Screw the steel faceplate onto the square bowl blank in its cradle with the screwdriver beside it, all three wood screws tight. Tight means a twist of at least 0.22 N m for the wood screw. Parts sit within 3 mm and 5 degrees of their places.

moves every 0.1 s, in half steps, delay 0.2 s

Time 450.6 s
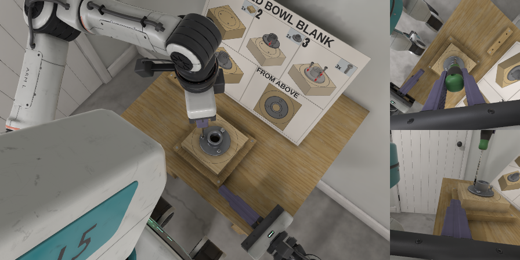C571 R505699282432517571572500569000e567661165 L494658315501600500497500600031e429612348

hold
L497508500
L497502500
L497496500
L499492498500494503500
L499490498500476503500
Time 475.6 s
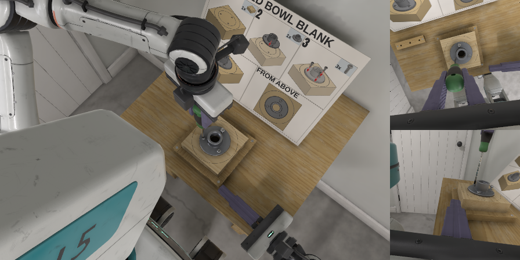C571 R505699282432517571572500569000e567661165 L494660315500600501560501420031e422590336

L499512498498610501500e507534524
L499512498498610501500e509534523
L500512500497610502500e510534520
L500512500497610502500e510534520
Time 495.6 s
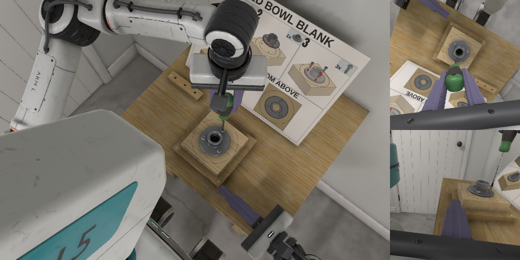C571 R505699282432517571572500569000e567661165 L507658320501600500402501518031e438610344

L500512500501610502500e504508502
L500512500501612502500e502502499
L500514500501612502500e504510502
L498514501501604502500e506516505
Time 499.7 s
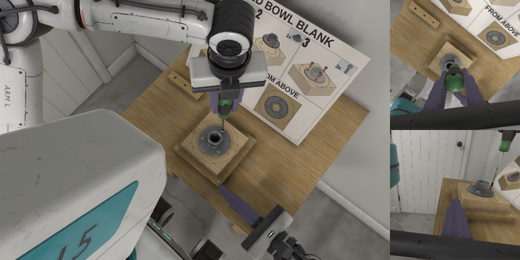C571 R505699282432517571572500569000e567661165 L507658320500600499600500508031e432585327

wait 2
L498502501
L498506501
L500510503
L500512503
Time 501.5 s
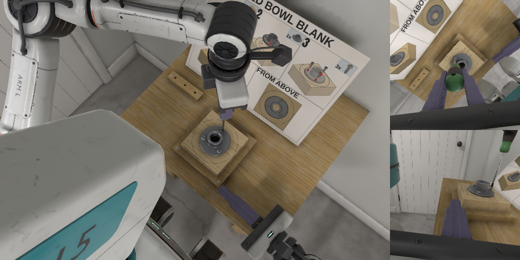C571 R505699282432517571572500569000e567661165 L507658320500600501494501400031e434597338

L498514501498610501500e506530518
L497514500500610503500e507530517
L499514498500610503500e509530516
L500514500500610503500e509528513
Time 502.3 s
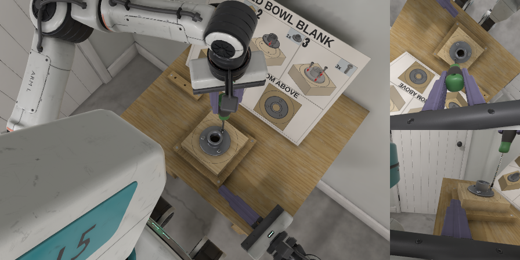C571 R505699282432517571572500569000e567661165 L507658320501600500400501509031e437607343

L499516498500610503500e509526509
L499516498500610503500e505514504
L499516498500610503500e501504502
L500516500500610503500e504508502
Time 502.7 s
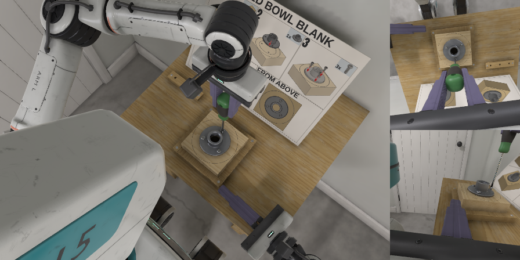C571 R505699282432517571572500569000e567661165 L507658319501600500429501571031e438610344

L500516500500604503500
L498516501500566503500
hold
hold
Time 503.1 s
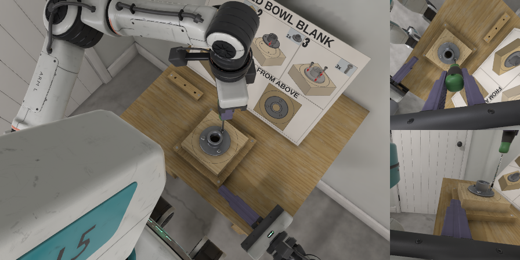C571 R505699282432517571572500569000e567661165 L507658319501600500498500600031e439612345

L500516500501506502500
hold
L500514503
L500508503
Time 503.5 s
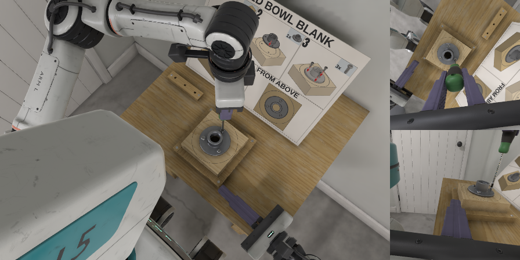C571 R505699282432517571572500569000e567661165 L507658319501600500499500600031e439612345

L498502504500502503500
L497498502501492502500
L497496500501476502500
L498494501501442502500e498484494
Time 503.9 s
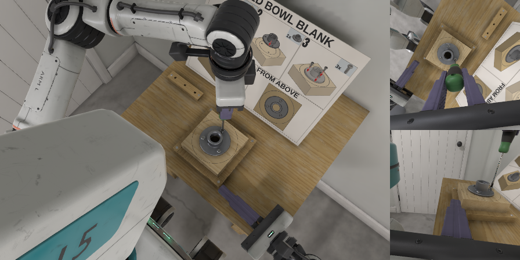C571 R505699282432517571572500569000e567661165 L507658320501600499497501600031e439612345

L498496501501412502500
L498500501501400502500e494478492
L500500500500400500500
L500500500500400500500e493480493
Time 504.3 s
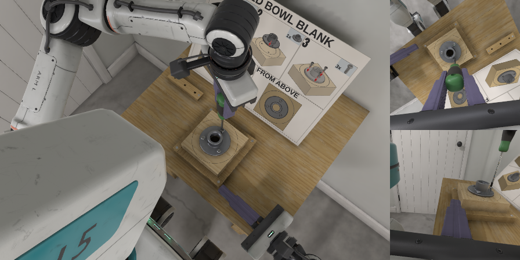C571 R505699282432517571572500569000e567661165 L507658320500600500442500582031e438608343

L500500500500398500500
L499500498500398500500e491478491
L499500498500398500500
L500500500500398500500e492478489
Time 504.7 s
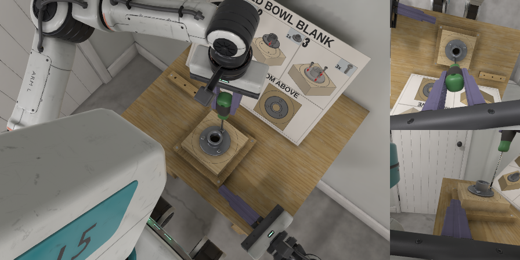C571 R505699282432517571572500569000e567661165 L507658320500600500402500517031e436604342

L500500500500398500500
L500500497500398500500e492476486
L499500498500400500500
L499500498500400500500e492476486
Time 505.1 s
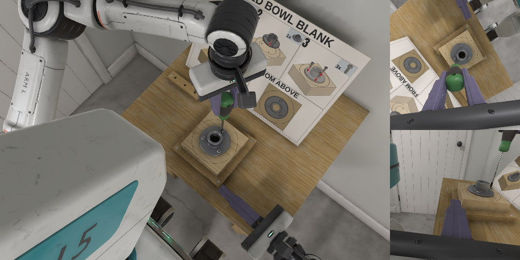C571 R505699282432517571572500569000e567661165 L507658320500600500418500442031e435599339

L500500500500398500500
L500500500500398500500e494476482
L500500500500398500500
L500500497500398500500e495474479
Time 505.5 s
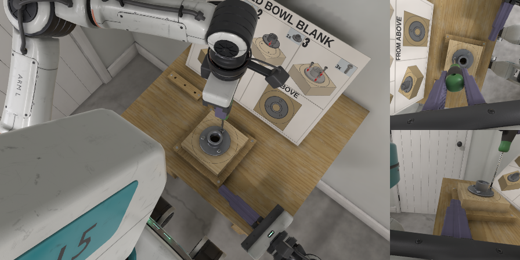C571 R505699282432517571572500569000e567661165 L507658320500600500482500402031e433594336

L502498499500398500500
L500498500500398500500e497474475
L500500500500400500500
L501498502500400500500
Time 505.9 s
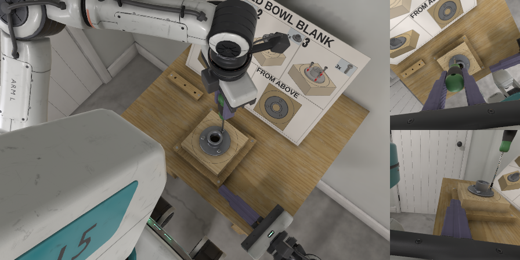C571 R505699282432517571572500569000e567661165 L507658320500600500557500418031e433588331

L501500502500398500500e501488487
L503502500502398499500e500498500
L502502499500406500500
L500502500500442500500
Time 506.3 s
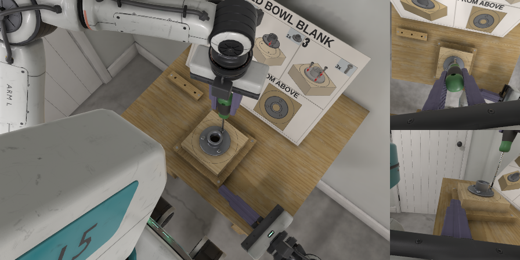C571 R505699282432517571572500569000e567661165 L507658320500600500596500472031e432586328

L500500500500480500500
hold
hold
L500502500
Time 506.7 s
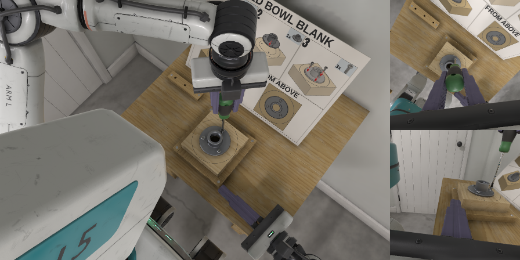C571 R505699282432517571572500569000e567661165 L507658320500600500600500508031e433585327

L497504500
L497506500
L499506498
L499510498
L500512500500508500500
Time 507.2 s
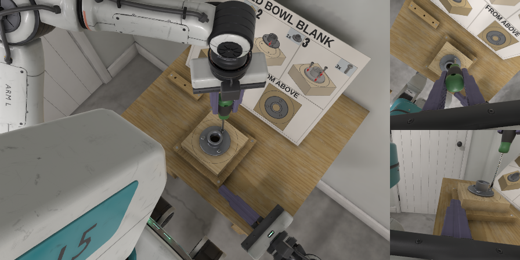C571 R505699282432517571572500569000e567661165 L507658319500600500600500508031e432585328

L500514500500544500500
L500514500498584501500e505526524
L498516501498604501500e504530526
L498516501498610501500e504532529
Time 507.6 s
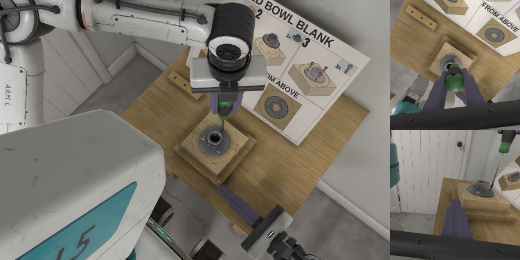C571 R505699282432517571572500569000e567661165 L507658319500600501599500486031e432587330

L498516501498610501500e507532530
L500514500498610501500e507532527
L500514500498610501500e506532525
L500514500498610501500e507534524
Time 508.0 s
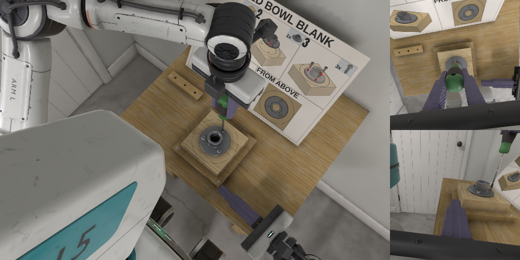C571 R505699282432517571572500569000e567661165 L507659319500600500567500426031e433591334

L500514500498610501500e506534523
L499514498498610501500e505532521
L499516498498610501500e507530520
L499516498498610501500e507530517
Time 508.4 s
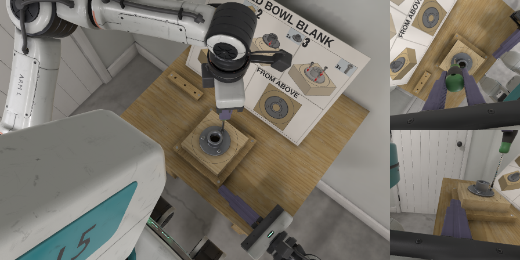C571 R505699282432517571572500569000e567661165 L507659320500600501484501401031e434599339

L500516500498610501500e507532517
L500516500497610502500e509532516
L500516500498610504500e510532515
L499516498500610503500e509530513
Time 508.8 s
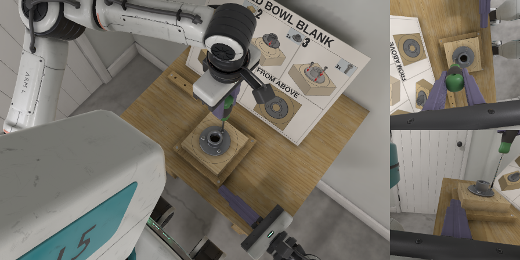C571 R505699282432517571572500569000e567661165 L507659320501600501418501442031e436604342

L497516500500610503500e507530513
L497516500498612504500e508528511
L498516501498612504500e510528510
L498516501500610503500e511528509
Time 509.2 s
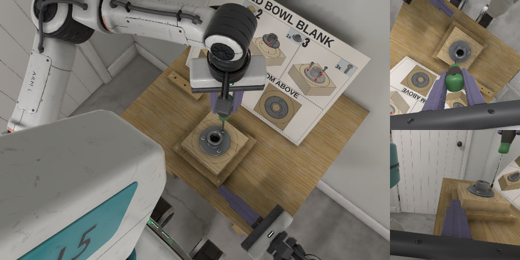C571 R505699282432517571572500569000e567661165 L507659319501600501402501519031e437608344

L497516500500610503500e509520506
L500516500500610503500e506506501
L500516500501610504500e506508501
L498516501500602503500e508516504
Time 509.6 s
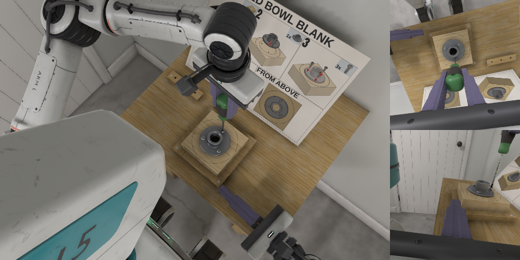C571 R505699282432517571572500569000e567661165 L507659319501600500445501584031e438611344

L498514501500566503500
hold
L498514501
hold
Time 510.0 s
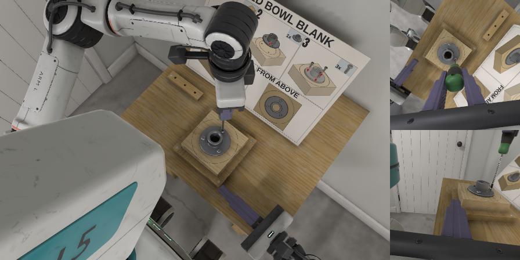C571 R505699282432517571572500569000e567661165 L507659319501600500499500600031e439612345

hold
L498508501
L497502500
L497498500501492502500
L497496500501476502500
L498496501500444503500
